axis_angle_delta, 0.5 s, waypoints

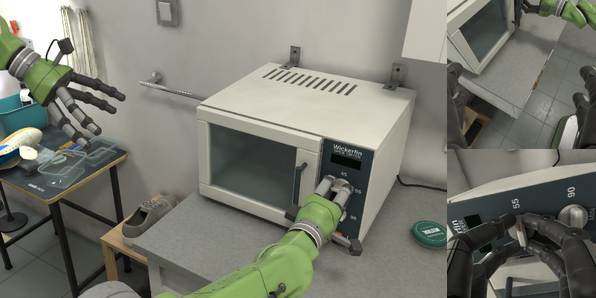R 795 -288 1054, 100 0 0, 0 18 -98, 5, tips 18 -13 146, 18 8 144, -18 12 145, -18 -8 144. L 583 114 1197, 36 -70 -61, -89 -46 0, 126, tips 18 74 147, 18 -74 147, -18 -74 147, -18 74 147. Camera 66 -489 1559, 73 47 -49, 54 -84 0

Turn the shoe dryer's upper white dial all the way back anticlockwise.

right position: -0.1 0.0 0.1; rotation: -0.99 -0.05 0.09 3.0; gripper: 0.0; thumb: 0.0 0.8 -0.3; index: 0.0 -0.3 -0.1; middle: 0.0 -1.1 -0.4; ring: 0.0 0.3 -0.1
left position: 0.0 -0.1 0.0
